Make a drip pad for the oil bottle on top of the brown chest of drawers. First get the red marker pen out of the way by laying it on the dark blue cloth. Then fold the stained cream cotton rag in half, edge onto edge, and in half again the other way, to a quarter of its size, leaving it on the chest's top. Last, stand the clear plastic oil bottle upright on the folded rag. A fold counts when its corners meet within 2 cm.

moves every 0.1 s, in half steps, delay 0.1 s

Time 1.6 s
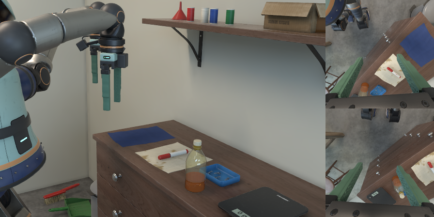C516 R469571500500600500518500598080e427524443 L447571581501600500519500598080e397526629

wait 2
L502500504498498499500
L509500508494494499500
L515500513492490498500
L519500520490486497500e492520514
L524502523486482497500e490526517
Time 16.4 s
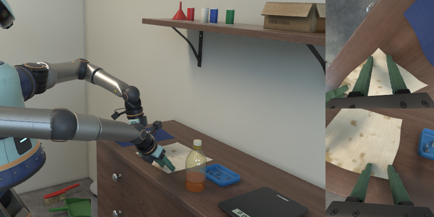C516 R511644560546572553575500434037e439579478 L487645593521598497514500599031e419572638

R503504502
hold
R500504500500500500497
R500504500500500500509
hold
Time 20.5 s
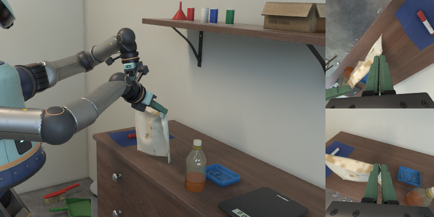C516 R506591557556552564575500434007e443572454 L481591588520598497515500599002e423563636

hold
hold
hold
hold
hold
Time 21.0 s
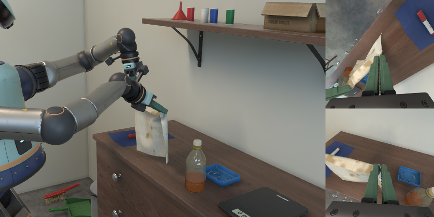C516 R506591557556552564575500434007e443572454 L481591588520598497515500599002e423563636

hold
hold
hold
hold
hold
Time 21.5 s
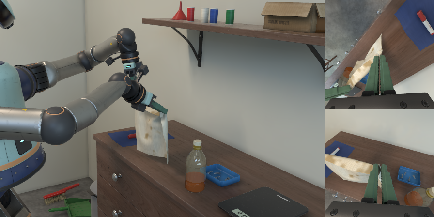C516 R506591557556552564575500434007e443572454 L481591588520598497515500599002e423563636

hold
hold
hold
hold
hold
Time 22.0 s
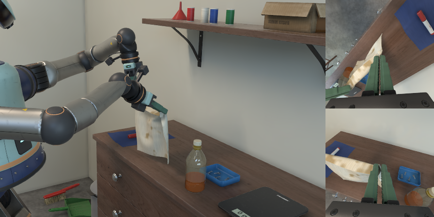C516 R506591557556552564575500434007e443572454 L481591588520598497515500599002e423563636

hold
hold
hold
hold
hold
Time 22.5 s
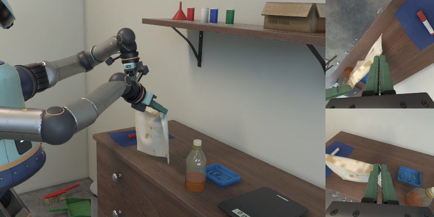C516 R506591557556552564575500434007e443572454 L481591588520598497515500599002e423563636

hold
hold
hold
hold
hold
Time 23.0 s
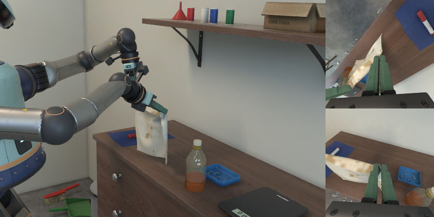C516 R506591557556552564575500434007e443572454 L481591588520598497515500599002e423563636

hold
hold
hold
hold
hold
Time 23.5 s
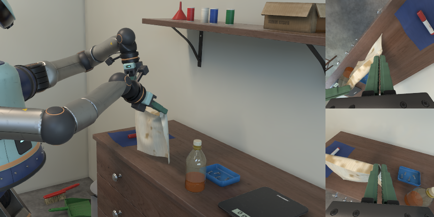C516 R506591557556552564575500434007e443572454 L481591588520598497515500599002e423563636

hold
R503516502 L504512505
R508532507500502500500 L509524508500498500500
R513538510 L515530511
R515536511 L516528512
R516534512 L517528514
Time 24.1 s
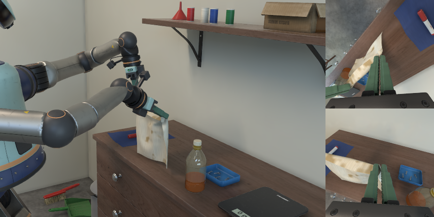C516 R508596558557552564575500434007e443575456 L483596590520598497514500599002e422564636

R520532514 L519530515
R521530516 L521534516
R522534515 L521536516
R520536514501500498500 L521540516
R520540514 L519544515
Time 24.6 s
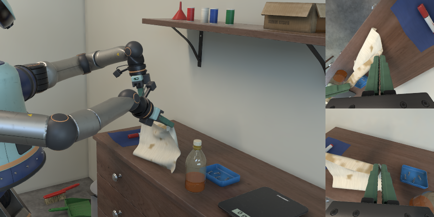C516 R513605562556552564575500434007e442579463 L489604594520598497514500599002e421566637

R520542514 L519548515
R518540513 L517546514
R516536512 L515540513501500498500
R513530510 L512534511
R507518504 L506520506
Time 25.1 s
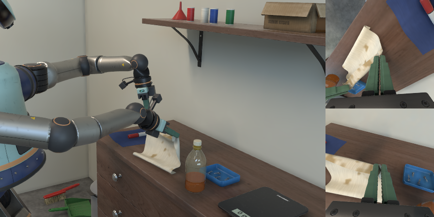C516 R518617566557552564575500434007e439584472 L494618598520598497515500599002e421568637

L502506501
L500500500
hold
hold
hold
R496476495496500502500 L494476494
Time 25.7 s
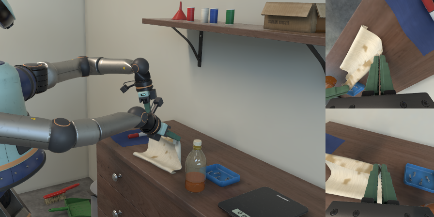C516 R519619567557552564575500434007e439585473 L495619598521598497515500599002e421569637

R491450492495500504500 L489450491
R487436490494500506500 L486436488
R485434487492500507500 L483434486
R479432484492500507500 L478434483
R474438481491500508500 L472436480
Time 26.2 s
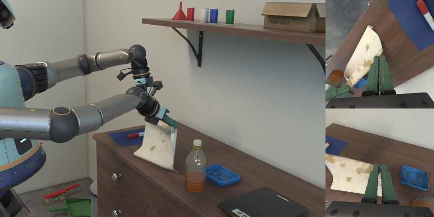C516 R515604564554558561575500434007e441576470 L491605595521598497514500599002e422567637

R466446474490500510500 L467442472
R459456470487500511500 L460452468
R455470466487500511500 L455466466
R454484467490500510500 L454482467
R463492472491500508500 L461492471
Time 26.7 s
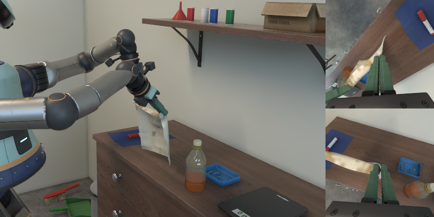C516 R504591555548569554575500434007e443565461 L479592587521598497514500599002e423564636

R472498480494500506500 L472496480
R485502489 L485498489
R497502498499500502500
hold
hold
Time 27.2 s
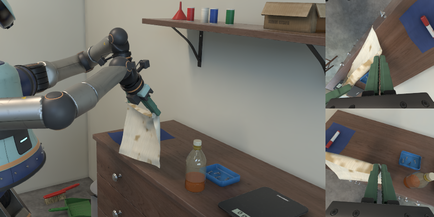C516 R500591552546572552575500434007e443564458 L476591584521598497514500599002e423564636

hold
hold
R500500500
hold
hold
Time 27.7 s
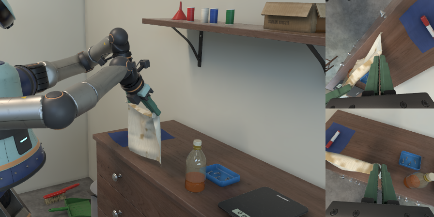C516 R500591553546572552575500434007e443564458 L476591584521598497514500599002e423564636

hold
hold
hold
hold
hold
